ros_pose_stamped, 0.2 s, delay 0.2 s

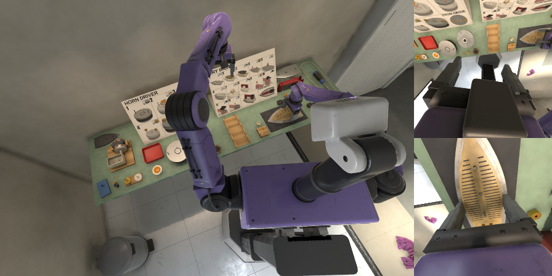R 602 -210 28, 0 -1 -100, 95 32 0, 85. L 550 205 468, 0 0 -100, 0 -100 0, 94. Base. Camera -46 222 1108, 43 6 -90, -4 -100 -9
right_pose: {position: {x: 0.6023, y: -0.2096, z: 0.0279}, orientation: {x: 0.581, y: 0.814, z: -0.004, w: 0.002}}
right_gripper: {position: 0.0846}
left_pose: {position: {x: 0.5501, y: 0.2049, z: 0.4677}, orientation: {x: -1.000, y: 0.000, z: 0.000, w: 0.000}}
left_gripper: {position: 0.0940}
base: {forward: 0.0000, left: 0.0000, turn_left: 0.000}

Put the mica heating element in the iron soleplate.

right_pose: {position: {x: 0.6024, y: -0.2097, z: 0.0227}, orientation: {x: 0.581, y: 0.814, z: -0.004, w: 0.003}}
right_gripper: {position: 0.0746}
left_pose: {position: {x: 0.5501, y: 0.2050, z: 0.4677}, orientation: {x: -1.000, y: 0.000, z: 0.000, w: 0.000}}
